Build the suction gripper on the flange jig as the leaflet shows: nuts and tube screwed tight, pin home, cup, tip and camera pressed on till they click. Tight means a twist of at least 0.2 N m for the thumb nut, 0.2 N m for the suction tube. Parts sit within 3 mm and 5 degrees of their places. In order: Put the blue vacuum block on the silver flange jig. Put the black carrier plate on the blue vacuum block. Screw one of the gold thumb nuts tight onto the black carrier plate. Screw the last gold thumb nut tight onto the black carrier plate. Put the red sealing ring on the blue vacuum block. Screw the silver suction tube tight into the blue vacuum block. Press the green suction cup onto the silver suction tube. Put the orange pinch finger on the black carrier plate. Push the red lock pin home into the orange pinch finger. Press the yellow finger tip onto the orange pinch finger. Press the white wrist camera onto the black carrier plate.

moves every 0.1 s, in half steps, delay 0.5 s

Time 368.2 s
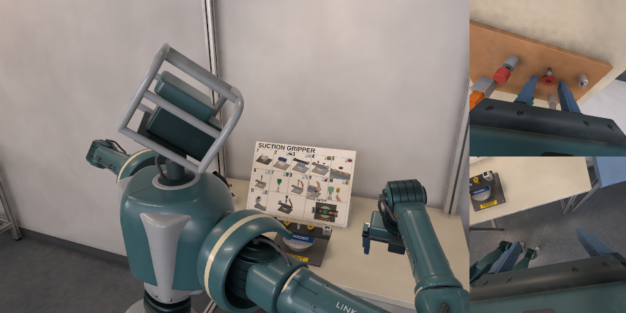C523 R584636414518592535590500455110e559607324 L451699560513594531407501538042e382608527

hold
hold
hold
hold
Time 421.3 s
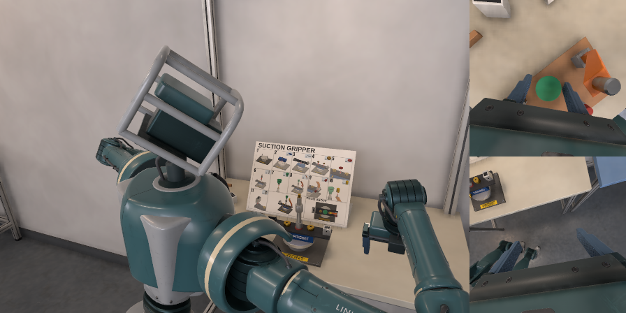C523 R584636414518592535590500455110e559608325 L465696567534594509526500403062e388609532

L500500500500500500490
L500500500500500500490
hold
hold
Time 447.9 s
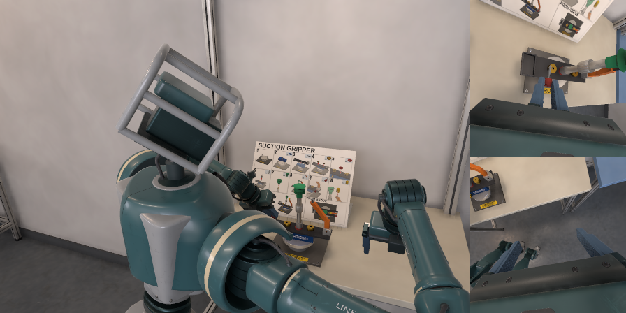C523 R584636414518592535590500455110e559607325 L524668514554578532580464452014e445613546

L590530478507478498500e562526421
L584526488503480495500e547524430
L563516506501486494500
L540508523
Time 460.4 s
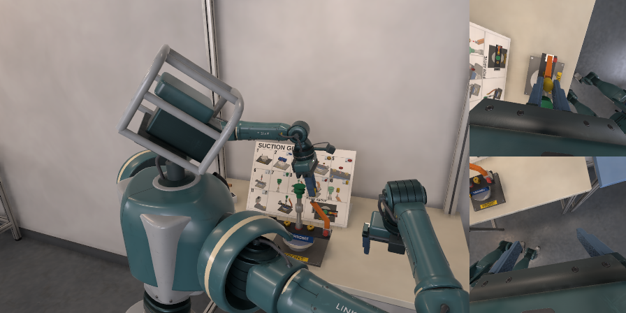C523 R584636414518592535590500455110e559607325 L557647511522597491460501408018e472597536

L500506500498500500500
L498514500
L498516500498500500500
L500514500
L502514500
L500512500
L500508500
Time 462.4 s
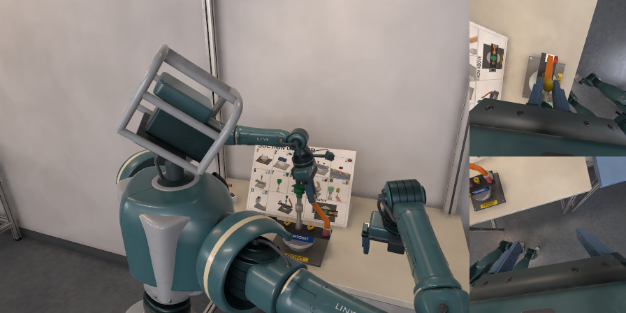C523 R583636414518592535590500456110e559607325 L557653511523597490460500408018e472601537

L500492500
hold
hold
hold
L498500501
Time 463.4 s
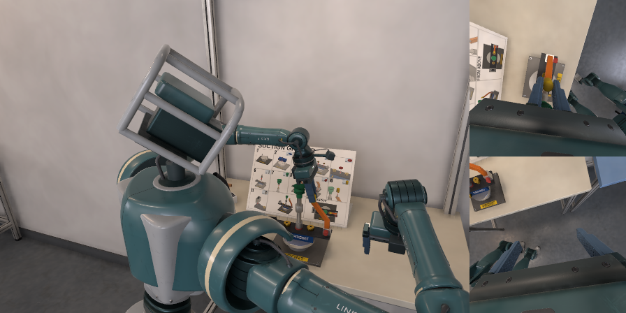C523 R584636414518592535590500455110e559607325 L557652511523597490460500408018e472600537

hold
hold
hold
L500472502
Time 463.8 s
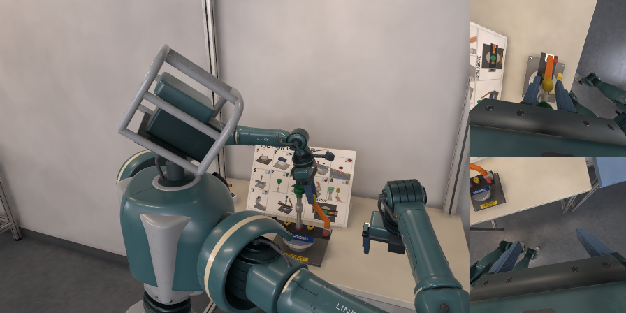C523 R584636414518592535590500456110e559607325 L557653511523597490460500408030e472601537

L500442502
L500418502
L497408503500500500540
L487406517502498500500
L475418535502496499500e474460506
L455462561503492497500e445480523
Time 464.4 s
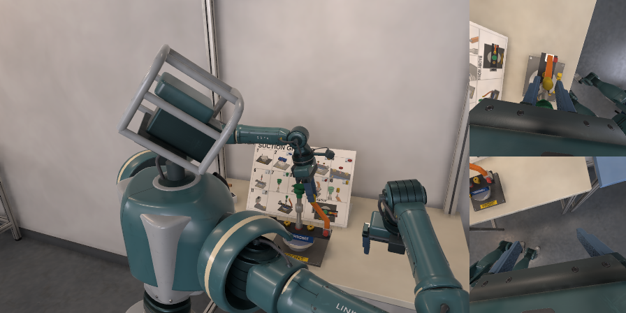C523 R584636414518592535590500455110e559607325 L557649511523597490460500408030e472600537

L439508583505490497500
L430536596505488497500
L429540597505486497500
L430542594503484497500
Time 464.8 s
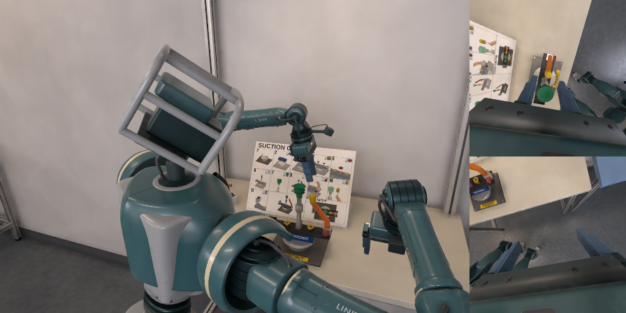C523 R584636414518592535590500455110e559607325 L555633513523597490460500408041e471592536

L433544592503482497500
L432548594503482497500
L433548592503480495500
L431550590503478495500e423522503
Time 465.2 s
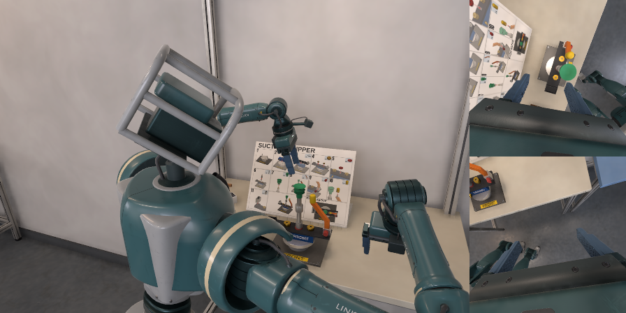C523 R584636414518592535590500456110e559607325 L541632531526596496468504405070e456591542

L433552590501478496500e430520499
L435556591499476496500e441518495
Re500502500 L436558589500476494500
L436558587500474494500
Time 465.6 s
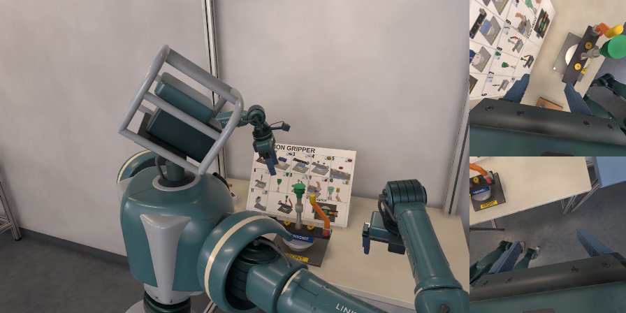C523 R584636414518592535590500456110e559607325 L527641551529596501481507402070e439598546

L436558587500472494500
L436564587498470493500
L437564585496468491500
L437564583496464491500
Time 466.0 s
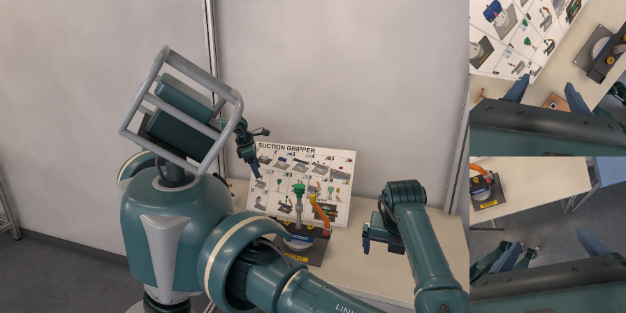C523 R584637414518592535590500455110e559608325 L513653570532594507499508400070e424602546

L440566580494462490500
L452570564494468492500
L466574545495478495500
L484564523499488498500
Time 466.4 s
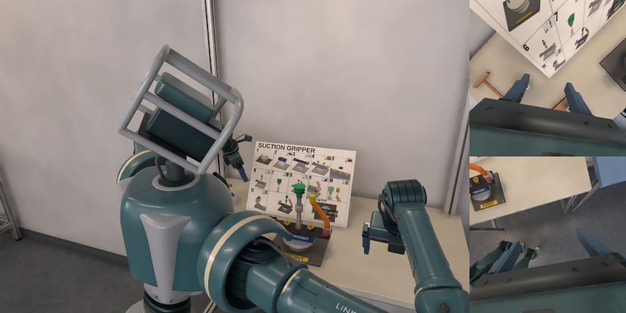C523 R584636414518592535590500455110e559607325 L499666589535593513520506402070e416606545

L496550507
L500528500
hold
hold
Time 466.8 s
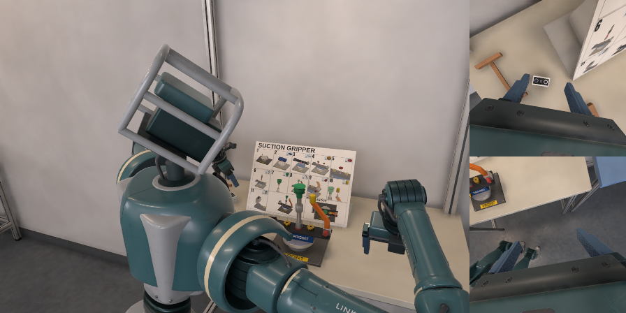C523 R584636414518592535590500455110e559607325 L487681604537591517543499410070e414611544

hold
hold
hold
hold
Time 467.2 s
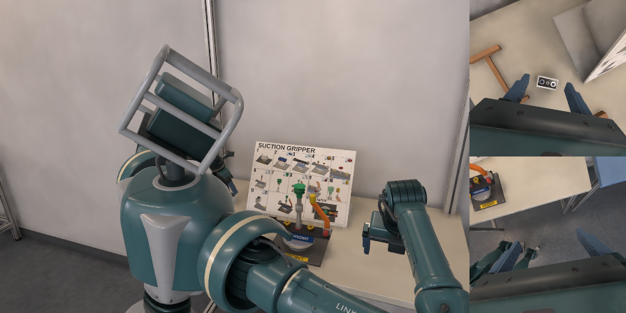C523 R584636414518592535590500455110e559607325 L486689606537591518546499411070e417614545

L503516497
L503532495
L503540497
L500538500502500500500
L500530500
L500522498
L500512500
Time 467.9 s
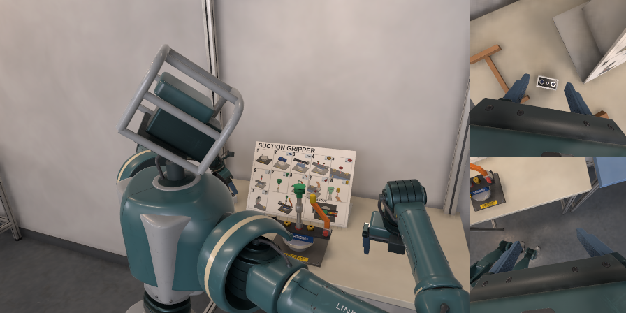C523 R584636414518592535590500455110e559607325 L486690605537591518546499411070e417615545

hold
hold
L500500500500500500460
L500500500500500500460
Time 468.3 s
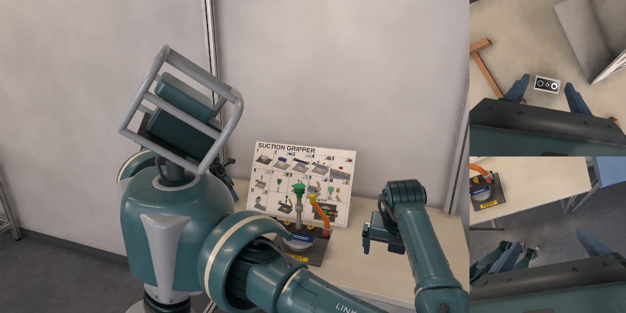C523 R584636414518592535590500455110e559607325 L487698605537591519546500411070e419618545

L500500500500500500460
L500500500500500500460
L500500500500500500460
L500500500500500500490
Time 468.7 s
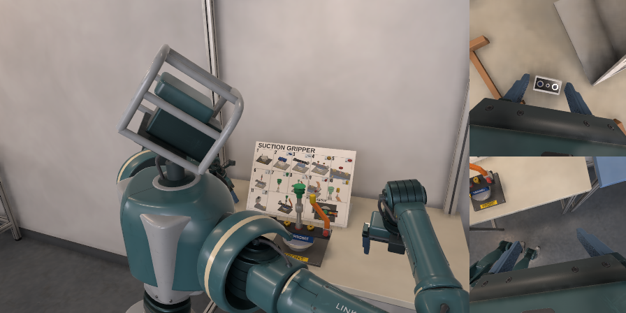C523 R584636414518592535590500455110e559607325 L487700605537591519546500411070e420618545

L500500500500500500490
L500500500500500500490
hold
hold
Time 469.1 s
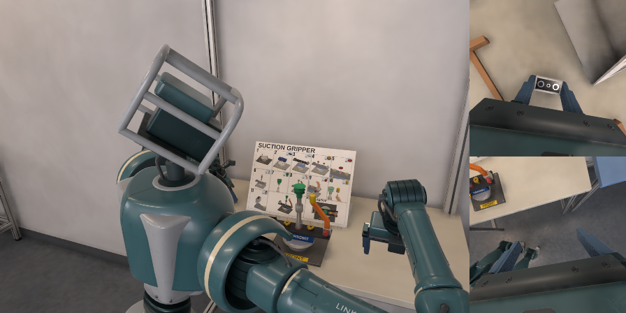C523 R584636414518592535590500455110e559607325 L487700605537591519546500411047e420618545

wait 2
L500482500
L500462500
L501444496500502500500
L505436487500508500500
L519436457501522502500
L536442425503536505500
L546448402503540505500
L547454397501540504500
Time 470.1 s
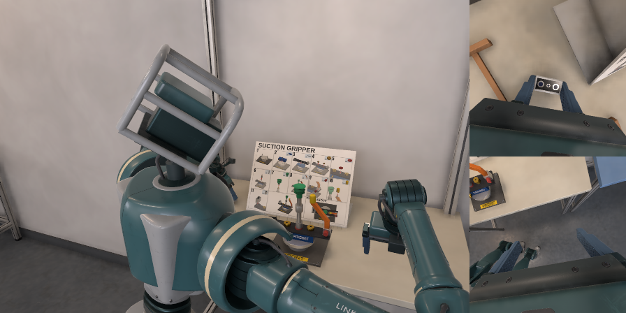C523 R584636414518592535590500455110e559607325 L487697605537591519546500411047e418617545

L548460393499538504500e500484502
L548464393500536502500
L549468391498532501500
L549474389496532501500
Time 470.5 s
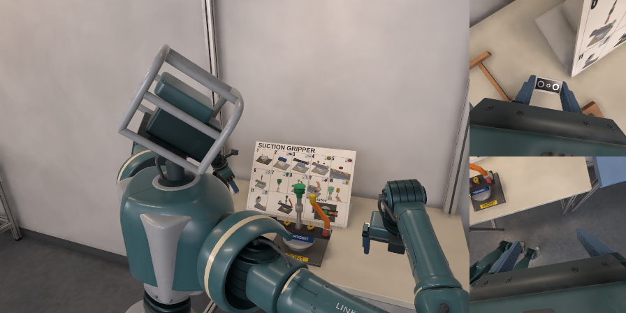C523 R584636414518592535590500455110e559607325 L490683596538591515532502405047e413612544

L551478389496532499500
L551484389497532497500
L549488389497530497500e543496509
L546492392496528499500e549496509
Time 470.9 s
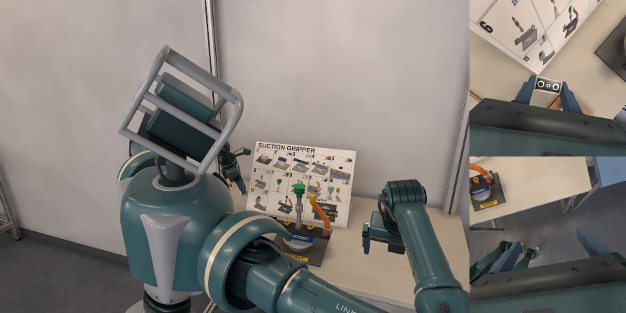C523 R584636414518592535590500455110e559607325 L501674574538592506505504400047e412609544

L544498402497526497500e546498508
L538506417497522497500
L524520446499516498500
L511530472
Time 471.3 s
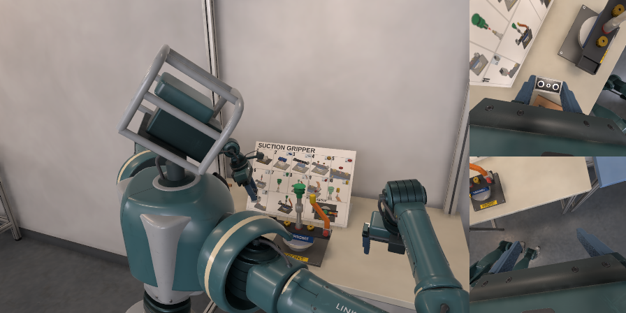C523 R584636414518592535590500455110e559607325 L512669551539592495482502402047e417609545

L502524490498502500500
hold
hold
hold
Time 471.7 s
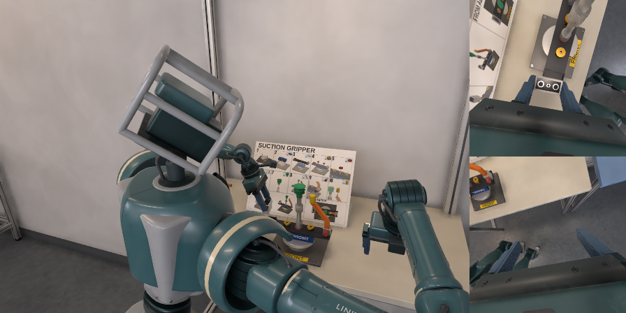C523 R584636414518592535590500455110e559607325 L521669530538591486463501407047e427609547

hold
hold
hold
L500508500
